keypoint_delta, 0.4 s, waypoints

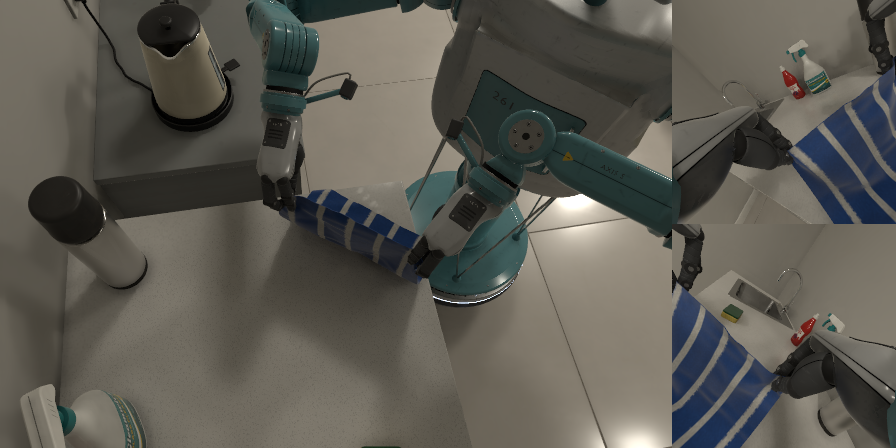R -55 684 362, 5 96 -28, -29 -25 -92, 0, tips 14 41 125, 21 48 125, 3 47 125. L 139 680 269, -25 96 -14, 53 26 81, 0, tips 12 -47 124, 22 -50 125, 3 -50 126. Camera 1749, 2 90 43, 100 -3 0

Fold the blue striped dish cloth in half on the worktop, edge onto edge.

R485535442503500500505500500t506541476i496473484m502486492 L490537454502500497504500496t509463478i495528484m502514491
